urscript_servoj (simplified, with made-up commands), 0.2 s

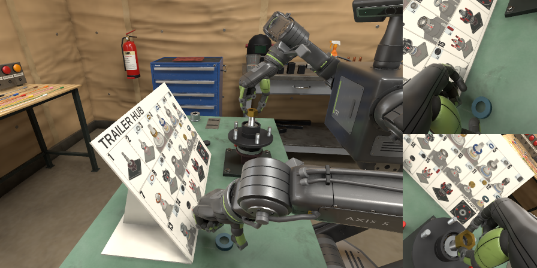R joints 126 9 -93 106 -92 78 -95, 389 86 196, 0 -1 -100, 96 27 -1, 14, tips 15 27 124, 15 67 125, 7 45 62, -10 42 56, -22 41 51. L joints -48 99 43 94 122 -56 -42, 446 409 37, -4 -4 -100, -72 69 0, 29, tips 16 -16 107, 16 -78 108, 6 -43 74, -10 -40 66, -22 -39 60. Torso joints 322. Base. Camera 428 748 423, 16 -89 -43, -99 -17 -2
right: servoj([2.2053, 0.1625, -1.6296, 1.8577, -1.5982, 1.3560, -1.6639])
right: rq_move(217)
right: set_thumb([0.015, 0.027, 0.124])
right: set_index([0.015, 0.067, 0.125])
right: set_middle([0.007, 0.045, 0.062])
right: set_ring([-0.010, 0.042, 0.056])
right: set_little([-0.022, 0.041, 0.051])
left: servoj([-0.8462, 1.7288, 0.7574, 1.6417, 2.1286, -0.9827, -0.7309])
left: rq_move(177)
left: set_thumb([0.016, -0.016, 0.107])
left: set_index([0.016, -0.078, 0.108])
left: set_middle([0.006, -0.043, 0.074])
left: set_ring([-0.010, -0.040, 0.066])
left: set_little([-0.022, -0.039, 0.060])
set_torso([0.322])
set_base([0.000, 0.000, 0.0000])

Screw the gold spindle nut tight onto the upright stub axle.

right: servoj([2.1916, 0.1596, -1.6433, 1.8736, -1.6194, 1.3456, -1.6433])
right: rq_move(255)
right: set_thumb([0.015, 0.037, 0.121])
right: set_index([0.017, 0.056, 0.123])
right: set_little([-0.021, 0.041, 0.051])
left: set_little([-0.021, -0.039, 0.060])
set_base([0.000, 0.000, -0.0002])
